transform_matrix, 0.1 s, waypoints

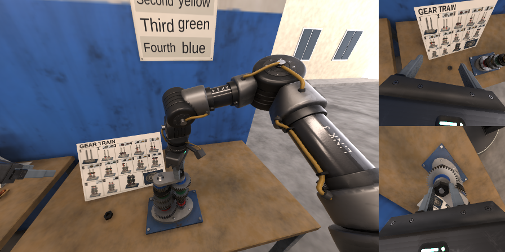R 479 -47 1046, 0 0 -100, -87 49 0, 36. L 515 410 1116, 59 -27 -77, -41 -91 0, 88. Base. Head -11 30. Camera 139 -17 1448, 85 -17 -50, -20 -98 0
right matrix: -0.491 -0.871 0.002 0.479 -0.871 0.491 0.004 -0.047 -0.004 0.000 -1.000 1.046; gripper: 0.036
left matrix: 0.698 -0.412 0.586 0.515 -0.314 -0.911 -0.267 0.410 0.643 0.002 -0.766 1.116; gripper: 0.088
base: 0.000 0.000 0.000
head: -0.199 0.522

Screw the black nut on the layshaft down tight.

right matrix: 0.195 -0.981 0.001 0.479 -0.981 -0.195 0.004 -0.047 -0.004 -0.001 -1.000 1.048; gripper: 0.046
left matrix: 0.691 -0.420 0.588 0.515 -0.323 -0.907 -0.269 0.410 0.646 -0.004 -0.763 1.116
base: 0.001 0.000 0.000
head: -0.200 0.525
